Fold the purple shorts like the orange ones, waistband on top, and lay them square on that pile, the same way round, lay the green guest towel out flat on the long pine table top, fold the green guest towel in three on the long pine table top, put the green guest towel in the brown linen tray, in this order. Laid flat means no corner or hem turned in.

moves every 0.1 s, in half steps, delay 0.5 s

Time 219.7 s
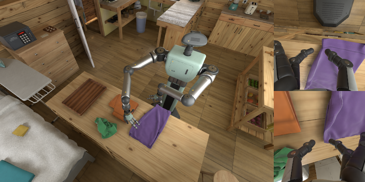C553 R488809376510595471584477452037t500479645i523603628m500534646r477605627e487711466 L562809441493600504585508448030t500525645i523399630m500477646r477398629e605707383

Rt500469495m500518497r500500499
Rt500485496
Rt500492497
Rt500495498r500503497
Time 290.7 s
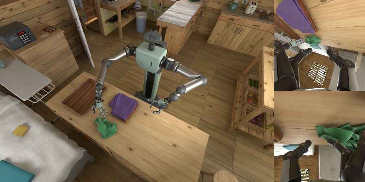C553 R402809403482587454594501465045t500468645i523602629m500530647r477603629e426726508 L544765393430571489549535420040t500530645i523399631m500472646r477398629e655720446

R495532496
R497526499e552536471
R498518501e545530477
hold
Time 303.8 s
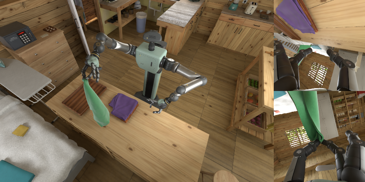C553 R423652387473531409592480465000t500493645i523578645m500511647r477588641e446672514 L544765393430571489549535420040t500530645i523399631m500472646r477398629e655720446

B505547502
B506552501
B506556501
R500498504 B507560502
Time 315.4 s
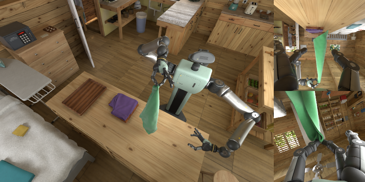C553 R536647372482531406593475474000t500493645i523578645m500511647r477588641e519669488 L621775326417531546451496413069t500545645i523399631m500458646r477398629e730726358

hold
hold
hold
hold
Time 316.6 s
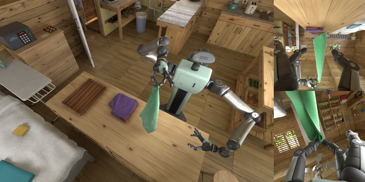C553 R536647372482531406593475474000t500493645i523578645m500511647r477588641e519669488 L621775326417531546451496413069t500545645i523399631m500458646r477398629e730726358

hold
hold
hold
hold
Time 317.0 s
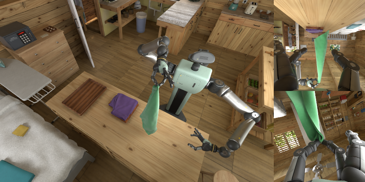C553 R536647372482531406593475474000t500493645i523578645m500511647r477588641e519669488 L621775326417531546451496413069t500545645i523399631m500458646r477398629e730726358

hold
hold
hold
hold
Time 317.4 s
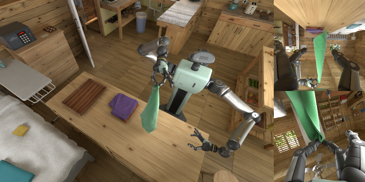C553 R536647372482531406593475474000t500493645i523578645m500511647r477588641e519669488 L621775326417531546451496413069t500545645i523399631m500458646r477398629e730726358

hold
hold
hold
hold
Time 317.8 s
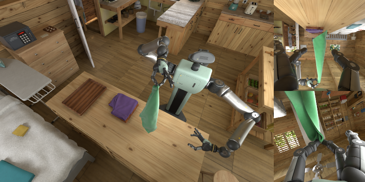C553 R536647372482531406593475474000t500493645i523578645m500511647r477588641e519669488 L621775326417531546451496413069t500545645i523399631m500458646r477398629e730726358

hold
hold
hold
hold
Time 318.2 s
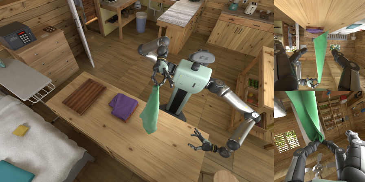C553 R536647372482531406593475474000t500493645i523578645m500511647r477588641e519669488 L621775326417531546451496413069t500545645i523399631m500458646r477398629e730726358

hold
hold
hold
hold
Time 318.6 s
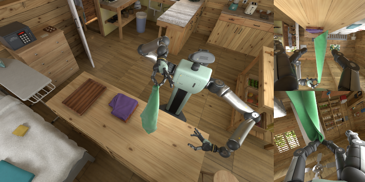C553 R536647372482531406593475474000t500493645i523578645m500511647r477588641e519669488 L621775326417531546451496413069t500545645i523399631m500458646r477398629e730726358

hold
hold
hold
hold
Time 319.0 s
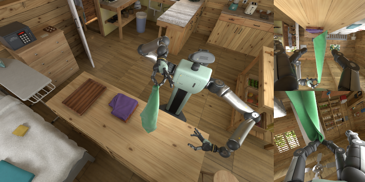C553 R536647372482531406593475474000t500493645i523578645m500511647r477588641e519669488 L621775326417531546451496413069t500545645i523399631m500458646r477398629e730726358

hold
hold
hold
hold
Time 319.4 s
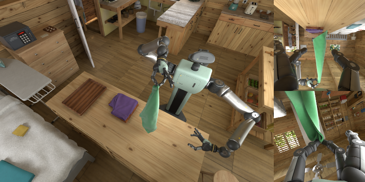C553 R536647372482531406593475474000t500493645i523578645m500511647r477588641e519669488 L621775326417531546451496413069t500545645i523399631m500458646r477398629e730726358

hold
hold
hold
hold
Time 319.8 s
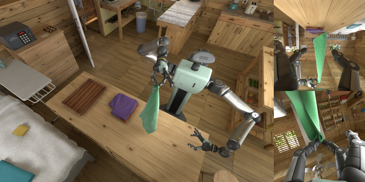C553 R536647372482531406593475474000t500493645i523578645m500511647r477588641e519669488 L621775326417531546451496413069t500545645i523399631m500458646r477398629e730726358

hold
hold
hold
hold
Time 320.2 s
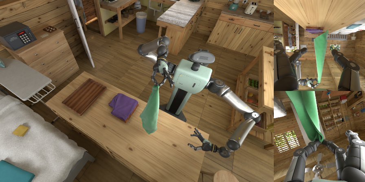C553 R536647372482531406593475474000t500493645i523578645m500511647r477588641e519669488 L621775326417531546451496413069t500545645i523399631m500458646r477398629e730726358

hold
hold
hold
hold
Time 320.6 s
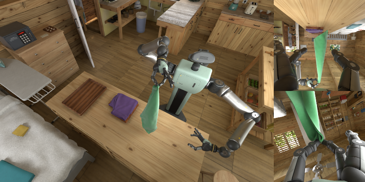C553 R536647372482531406593475474000t500493645i523578645m500511647r477588641e519669488 L621775326417531546451496413069t500545645i523399631m500458646r477398629e730726358

hold
hold
hold
hold
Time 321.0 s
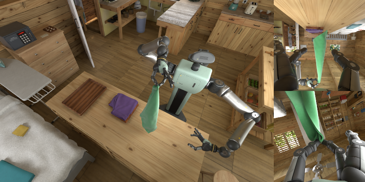C553 R536647372482531406593475474000t500493645i523578645m500511647r477588641e519669488 L621775326417531546451496413069t500545645i523399631m500458646r477398629e730726358

hold
hold
hold
hold
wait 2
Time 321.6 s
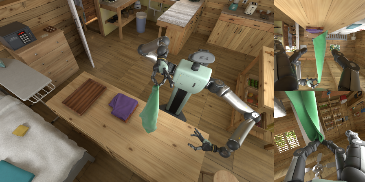C553 R536647372482531406593475474000t500493645i523578645m500511647r477588641e519669488 L621775326417531546451496413069t500545645i523399631m500458646r477398629e730726358

hold
hold
hold
hold
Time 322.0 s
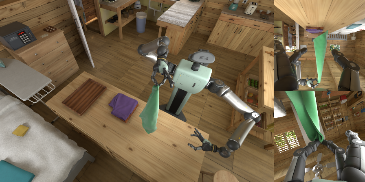C553 R536647372482531406593475474000t500493645i523578645m500511647r477588641e519669488 L621775326417531546451496413069t500545645i523399631m500458646r477398629e730726358

hold
hold
hold
hold
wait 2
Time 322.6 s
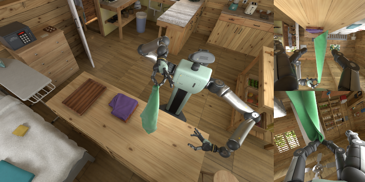C553 R536647372482531406593475474000t500493645i523578645m500511647r477588641e519669488 L621775326417531546451496413069t500545645i523399631m500458646r477398629e730726358

hold
hold
hold
hold
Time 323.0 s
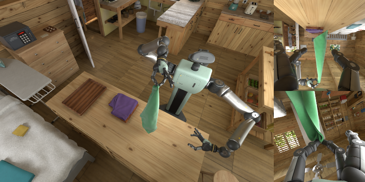C553 R536647372482531406593475474000t500493645i523578645m500511647r477588641e519669488 L621775326417531546451496413069t500545645i523399631m500458646r477398629e730726358

hold
hold
hold
hold
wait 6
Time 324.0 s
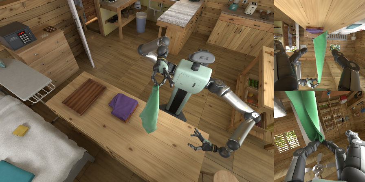C553 R536647372482531406593475474000t500493645i523578645m500511647r477588641e519669488 L621775326417531546451496413069t500545645i523399631m500458646r477398629e730726358

hold
hold
hold
hold
hold
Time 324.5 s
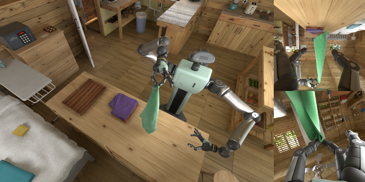C553 R536647372482531406593475474000t500493645i523578645m500511647r477588641e519669488 L621775326417531546451496413069t500545645i523399631m500458646r477398629e730726358

R501496502500496500500 L499500503t500499500i500498498m500501500
R501492502500490500500 L497502502m500503500
R500492500498486501500 L494502501t500495500i500499499m500509500r500502502
R499492498498482501500 L491502500t500500499i500497498m500501500r500500499
R501492497500478500500 L491502500t500495500i500498498m500506500r500501501
R501490497500478500500 L491502500t500500499i500497497m500497500r500500499
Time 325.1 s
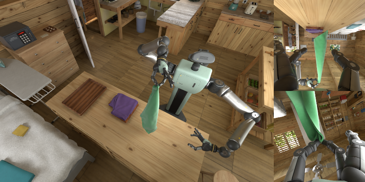C553 R536647372483531406594475475000t500493645i523578645m500511647r477588641e519669488 L621775326417531546451496413069t500544645i523399631m500458646r477398629e730726358

R503490498498478501500 L491504500t500499500r500497497
R506488499498478501500 L490504499t500501500r500497497
R503490498500478500500 L491502500r500497498
R503490498500478500500 L493502499
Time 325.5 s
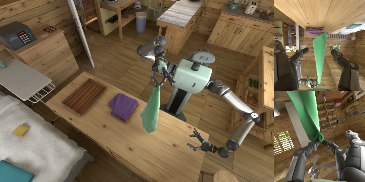C553 R536645370494531405596476486000t500493645i523578645m500511647r477588641e517671488 L619776326417531546451496413062t500542645i523399631m500462647r477399630e729726357

R503490498498478501500 L491504500r500497497
R503488496498478501500 L489504501
R503490496500478500500 L490504499r500499499
R503490496500478500500 L492504498
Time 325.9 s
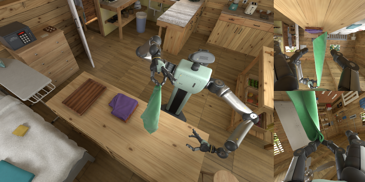C553 R537643369509530405597476502000t500493645i523578645m500511647r477588641e515674487 L617777325417531546451496413064t500542645i523397629m500460647r477400632e727727356

R503490496498478501500 L493504499
R502490495498480501500 L491502500
R504490495500480500500 L491502500
R504490495500478500500 L490502499
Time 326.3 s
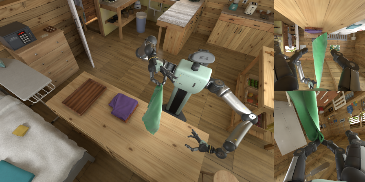C553 R538641368524530408596477518000t500493645i523578645m500511647r477588641e514675485 L615778325417531546451496413064t500542645i523397629m500460647r477397629e726728355

R503490494500478500500 L490504499
R502490495500480500500 L490504499
R504490495498480501500 L491502500
R504488495498478501500 L489502501
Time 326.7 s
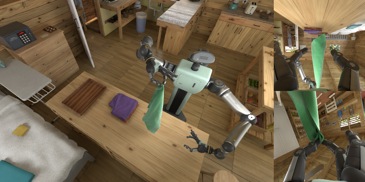C553 R539640366539530413592477533000t500493645i523578645m500512647r477588641e515674481 L613779324417531546451496413064t500542645i523397629m500460647r477397629e724728355

R504488495500478500500e539470467 L489504501
R504488495500478500500 L491504500
R504490495498478501500m500465479 L493504499
R504490495498480501500 L491504500
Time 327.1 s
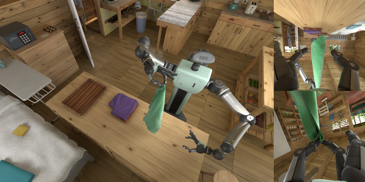C553 R539638365552531420585477547000t500494645i523578645m500512647r477588641e519671476 L611780323417531546451496413064t500542645i523397629m500460647r477397629e721729354

R503492496500484500500 L492504502
R503494501500488500500 L496500500
L498498501
hold
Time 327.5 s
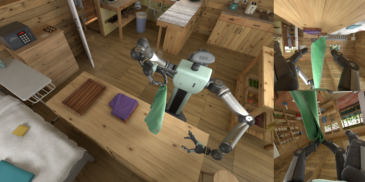C553 R540636363565531430576478561000t500494645i523578645m500512647r477588641e527665469 L608781323417531546451496413064t500542645i523397629m500460647r477397629e719730353

R500498504
hold
hold
hold
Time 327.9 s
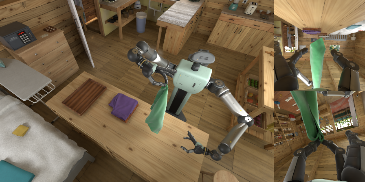C553 R541634362572531438569478569000t500494645i523578645m500512647r477588641e534662462 L607782322417531546451496413064t500542645i523397629m500460647r477397629e718731352

hold
R501500506
hold
hold
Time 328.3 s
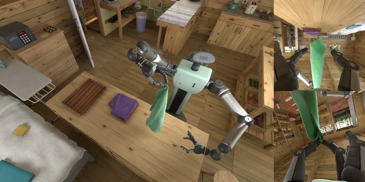C553 R541634362572531438569478569000t500494645i523578645m500512647r477588641e534662461 L607782322417531546451496413064t500542645i523397629m500460647r477397629e718731352

hold
hold
hold
hold
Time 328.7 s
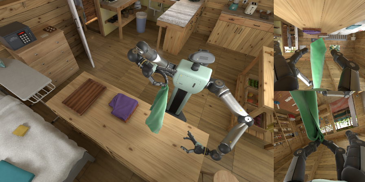C553 R541634362572531438569478569000t500494645i523578645m500512647r477588641e534662461 L607782322417531546451496413064t500542645i523397629m500460647r477397629e718731352

hold
hold
hold
hold
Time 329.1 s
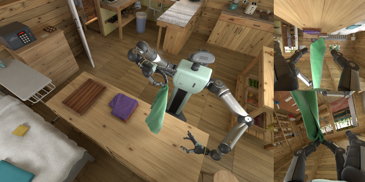C553 R541634362572531438569478569000t500494645i523578645m500512647r477588641e534662462 L607782322417531546451496413064t500542645i523397629m500460647r477397629e718731352

hold
hold
hold
hold
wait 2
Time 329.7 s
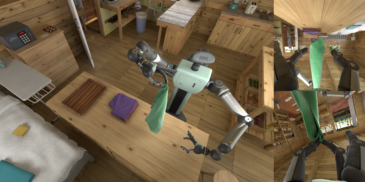C553 R541634362572531438569478569000t500494645i523578645m500512647r477588641e534662462 L607782322417531546451496413064t500542645i523397629m500460647r477397629e718731352

hold
hold
hold
hold
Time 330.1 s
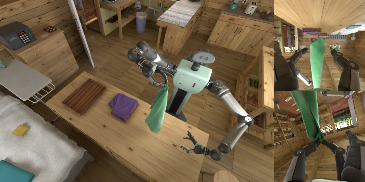C553 R541634362572531438569478569000t500494645i523578645m500512647r477588641e534662462 L607782322417531546451496413064t500542645i523397629m500460647r477397629e718731352

hold
hold
hold
hold
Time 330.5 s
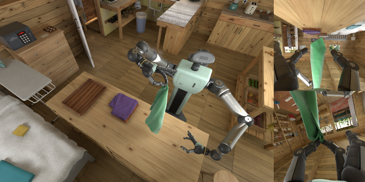C553 R541634362572531438569478569000t500494645i523578645m500512647r477588641e534662462 L607782322417531546451496413064t500542645i523397629m500460647r477397629e718731352

hold
hold
hold
L499502514503494501500t500498500m500502500
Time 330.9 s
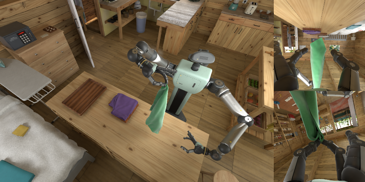C553 R541634362572531438569478569000t500494645i523578645m500512647r477588641e534662462 L607782322417531546451496413064t500542645i523397629m500460647r477397629e718731352

L496506530504486503500t500497500i500501501m500505500r500501501
L496510546504476503500t500499500i500500501m500501500r500500501
L493510554505470504500t500497500m500504500e559518532
L491508558506468506500t500499500m500499500
R500500504 L486508558507466505500
